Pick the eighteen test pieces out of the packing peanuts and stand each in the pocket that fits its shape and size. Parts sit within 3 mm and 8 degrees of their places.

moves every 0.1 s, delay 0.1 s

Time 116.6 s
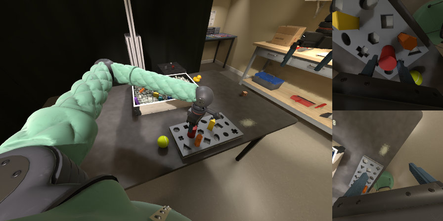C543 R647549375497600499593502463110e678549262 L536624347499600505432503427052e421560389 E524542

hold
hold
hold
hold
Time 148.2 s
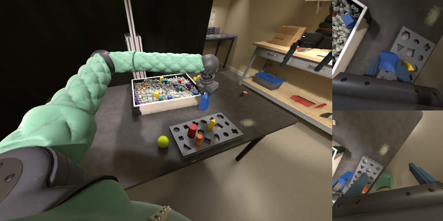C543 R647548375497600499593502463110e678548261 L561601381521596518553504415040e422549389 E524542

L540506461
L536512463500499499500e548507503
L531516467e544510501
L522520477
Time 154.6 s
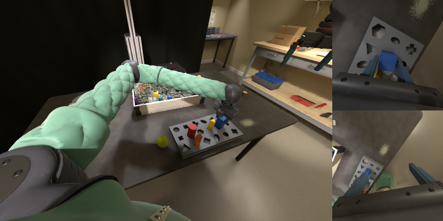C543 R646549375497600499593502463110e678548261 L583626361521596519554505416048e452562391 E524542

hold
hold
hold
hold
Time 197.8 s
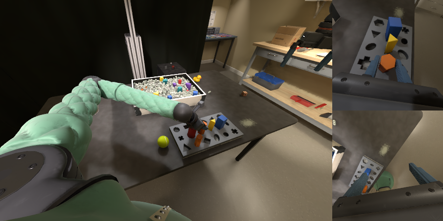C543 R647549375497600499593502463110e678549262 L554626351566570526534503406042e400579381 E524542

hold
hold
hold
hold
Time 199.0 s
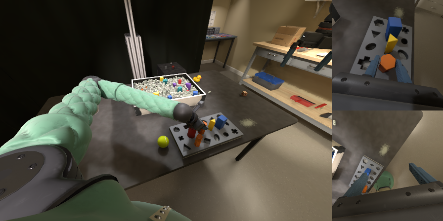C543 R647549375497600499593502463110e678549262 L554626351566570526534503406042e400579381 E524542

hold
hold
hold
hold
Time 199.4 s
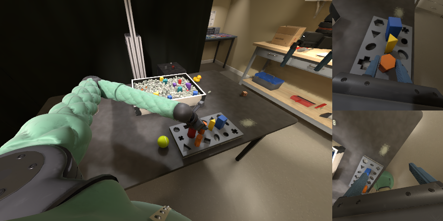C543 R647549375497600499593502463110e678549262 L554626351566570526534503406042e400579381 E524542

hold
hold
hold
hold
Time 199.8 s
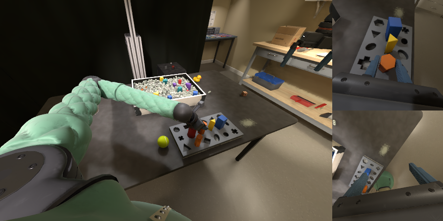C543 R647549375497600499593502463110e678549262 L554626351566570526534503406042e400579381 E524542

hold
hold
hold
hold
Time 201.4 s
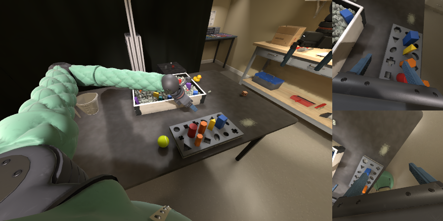C543 R647549375497600499593502463110e679550262 L535608375560577522537498407090e379560373 E524542

L462503543491494511500
L464500543492494511500
Re497500506 L463498544492494511500e495491497
L464499542492494511500e499493499
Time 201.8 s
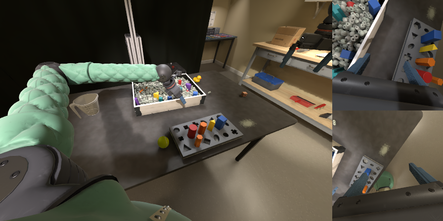C543 R647550375497600499593502463110e679549261 L520609393546587516545493411090e371556369 E524542

L464499542492494511500e502495501
Re497505507 L464500543492494512500e504495503
L464501541493494512500e507497505
L463503541493494512500e509498506
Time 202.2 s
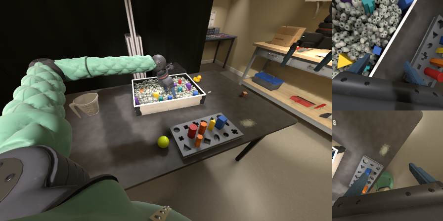C543 R647549375497600499593502463110e679548261 L505609411530595509553490416090e369552367 E524542

L462503541494494512500e511495507
L461504542494493512500
L463502541494493512500
L464502541494493512500
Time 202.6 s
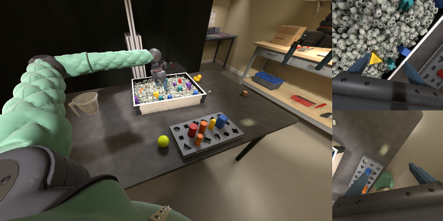C543 R647548375497600499593502463110e679548261 L489609429514599501562492422090e370549368 E524542

L466502541495494512500e524497515
L465501543496494512500e525495515
L465500543497495510500
L463502543498496509500
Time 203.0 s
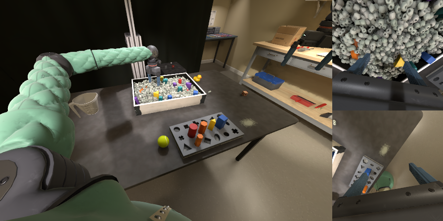C543 R647548375497600499593502463110e679548261 L475611447498600493570496429090e376548371 E524542

L464502543498497507500
L466502542499498505500e525500514
L468501540500498504500
L476499531
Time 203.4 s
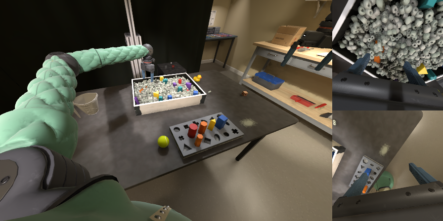C543 R647549375497600499593502463110e679549261 L460613465491599489573499432090e382549374 E524542

L486500520
L494499509
hold
hold
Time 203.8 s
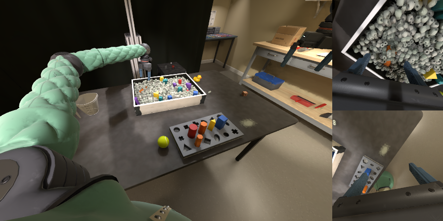C543 R647549375497600499593502463110e679548261 L454613473490599490573501432090e385549376 E524542

hold
hold
hold
L502498498
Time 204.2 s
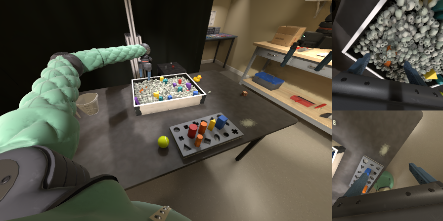C543 R647549375497600499593502463110e679548261 L454613473489599490573501432090e385549376 E524542

hold
hold
hold
L501498499
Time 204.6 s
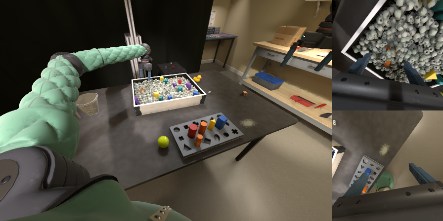C543 R647549375497600499593502463110e679548261 L455613473489599490573501432090e385549376 E524542

hold
hold
hold
hold
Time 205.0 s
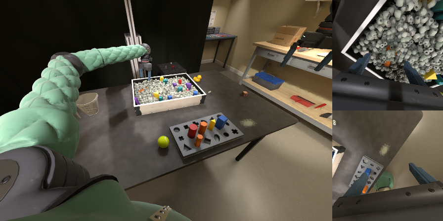C543 R647549375497600499593502463110e679548261 L455613473489599490573501432090e386549376 E524542

hold
hold
hold
hold
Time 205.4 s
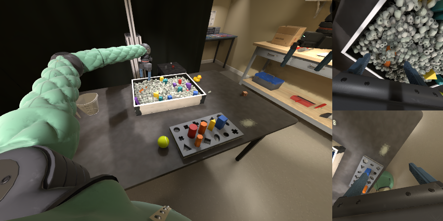C543 R647549375497600499593502463110e679548261 L455613473489599490573501432090e386549376 E524542

hold
hold
hold
hold
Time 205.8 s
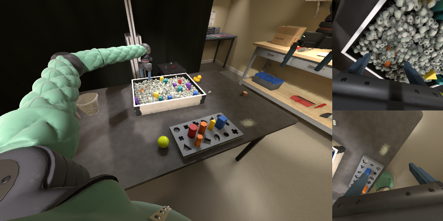C543 R647549375497600499593502463110e679548261 L455613473489599490573501432090e386549376 E524542

hold
hold
L496498492500500500460
L491500484501500499460
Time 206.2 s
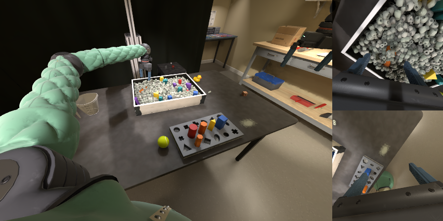C543 R647549375497600499593502463110e679548261 L455613472489599490573501432090e386549376 E524542

L483502472504500497460
L478503462507500494460e456505474
L474504458507500493460e452504468
L476504459506500494462
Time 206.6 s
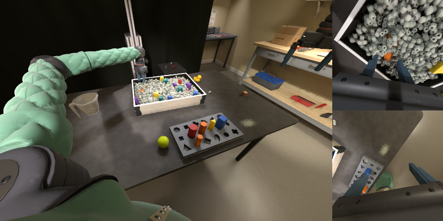C543 R646549374497600499593502463110e679548261 L447615460495600497573502432047e371550368 E524542

L483504468504500497500
L489502478
L495509488
L498516495
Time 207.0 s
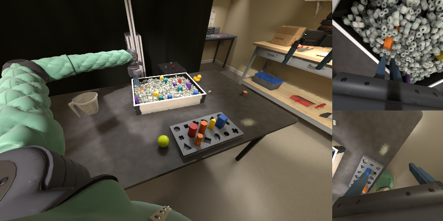C543 R647547375497600499593502463110e679548262 L441616449499600502573502432012e356550357 E524542

L500521499
L501524499
L503522502
L506517505e515503514
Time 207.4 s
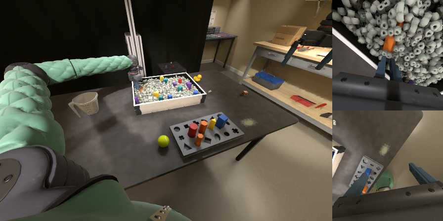C543 R647547375497600499593502463110e679548262 L440626449498600501573502432012e356553356 E524542

L510508510
L514502514
L516500516
L515498517
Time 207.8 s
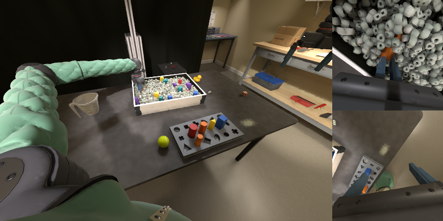C543 R647549375497600499593502463110e679548261 L445631454499600501573502432012e361555361 E524542

L515497517
L514497516
L514498516
L514498516
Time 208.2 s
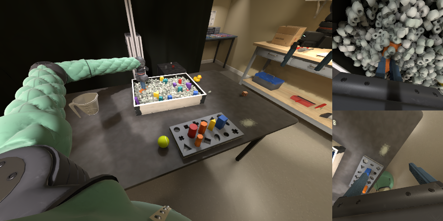C543 R647549375497600499593502463110e679548261 L451631461499600501573502432012e368555366 E524542

L514497516e528501518
L514496515e527499517
L512490512
L509483508500500500518
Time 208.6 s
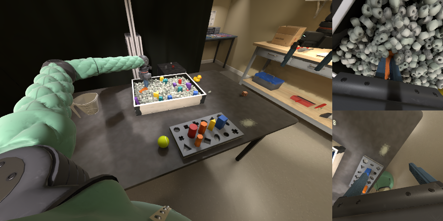C543 R647548375497600499593502463110e679548261 L456630468498600501573502432012e376554372 E524542

L505475504
L501473499499500501500
L492469495495500504500
L484468493492500507540
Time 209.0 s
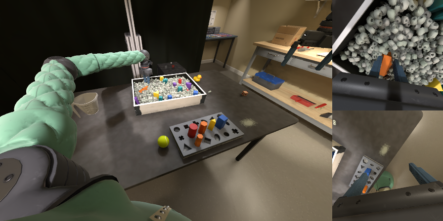C543 R647548375497600499593502463110e679548261 L458621470498600500573501432030e379552373 E524542

L481475493492500507540
L483485493495500505539e508492504
L490492495e507496504
L496495497499500501500
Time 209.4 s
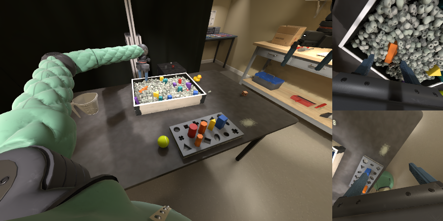C543 R647549375497600499593502463110e679548261 L450613467490599491573501432071e379548373 E524542

hold
hold
hold
hold
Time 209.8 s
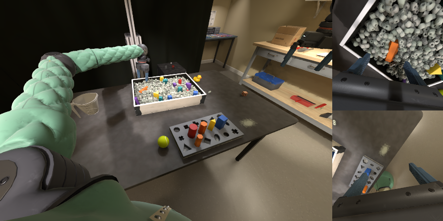C543 R647549375497600499593502463110e679548261 L450613467489599490573501432090e379548373 E524542

hold
hold
hold
hold
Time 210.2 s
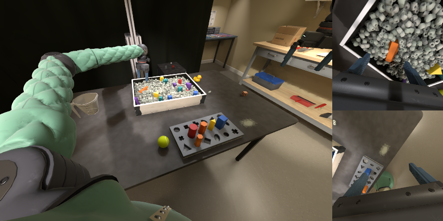C543 R647549375497600499593502463110e679548261 L450613467489599490573501432090e379548373 E524542

L500498498
hold
hold
hold
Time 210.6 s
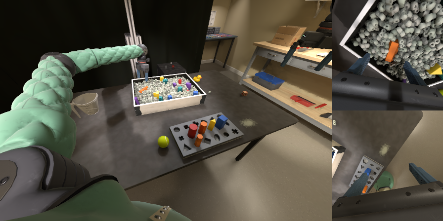C543 R647549375497600499593502463110e679548261 L450613467489599490573501432090e379548373 E524542

hold
hold
hold
hold
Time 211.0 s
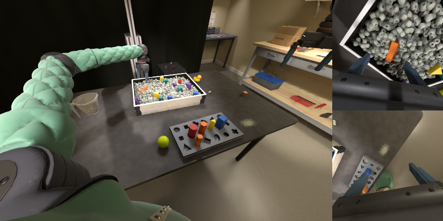C543 R647549375497600499593502463110e679548261 L450613467489599490573501432090e379548373 E524542

hold
hold
hold
hold
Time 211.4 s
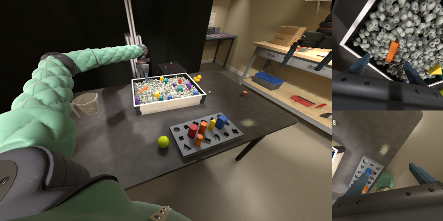C543 R647549375497600499593502463110e679548261 L450613467489599490573501432090e379548373 E524542

hold
hold
hold
hold
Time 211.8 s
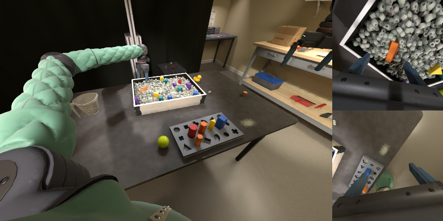C543 R647549375497600499593502463110e679548261 L450613467489599490573501432090e379548373 E524542

hold
hold
hold
hold
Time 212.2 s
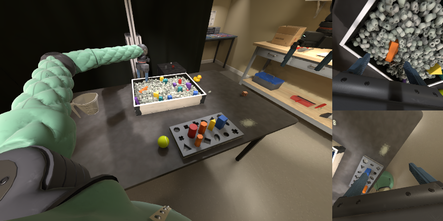C543 R647549375497600499593502463110e679548261 L450613467489599490573501432090e379548373 E524542

hold
hold
hold
hold
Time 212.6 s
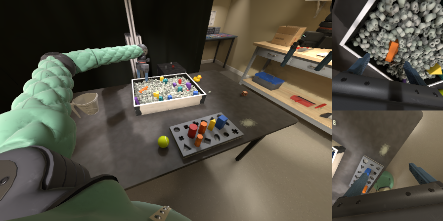C543 R647549375497600499593502463110e679548261 L450613467489599490573501432090e379548373 E524542

hold
hold
hold
hold
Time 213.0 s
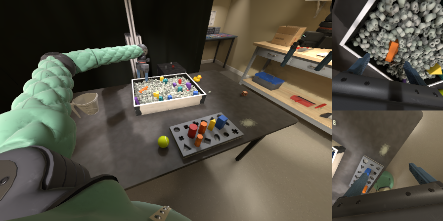C543 R647549375497600499593502463110e679548261 L450613467489599490573501432090e379548373 E524542

hold
hold
hold
hold
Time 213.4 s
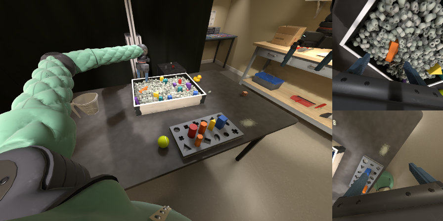C543 R647549375497600499593502463110e679548261 L450613467489599490573501432090e379548373 E524542

hold
hold
hold
hold
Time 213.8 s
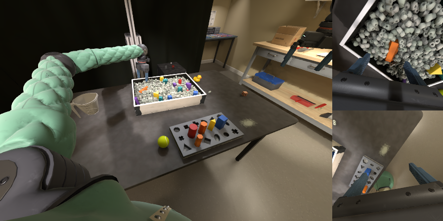C543 R647549375497600499593502463110e679548261 L450613467489599490573501432090e379548373 E524542

hold
hold
hold
hold
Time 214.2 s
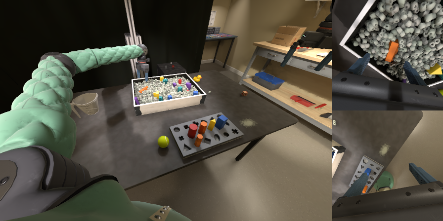C543 R647549375497600499593502463110e679548261 L450613467489599490573501432090e379548373 E524542

hold
hold
hold
hold
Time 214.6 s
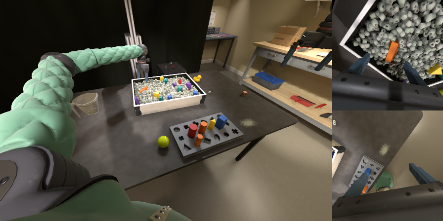C543 R647549375497600499593502463110e679548261 L450613467489599490573501432090e379548373 E524542

hold
hold
hold
hold
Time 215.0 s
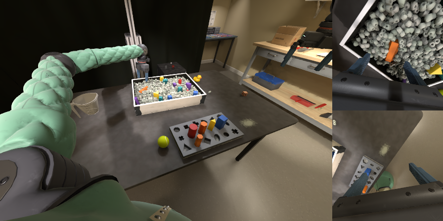C543 R647549375497600499593502463110e679548261 L450613467489599490573501432090e379548373 E524542

hold
hold
hold
hold
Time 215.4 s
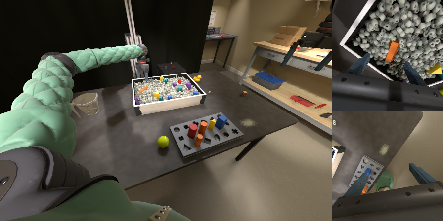C543 R647549375497600499593502463110e679548261 L450613467489599490573501432090e379548373 E524542

hold
L506498501500500501463
L511498502500499503500
L517499504498498507500
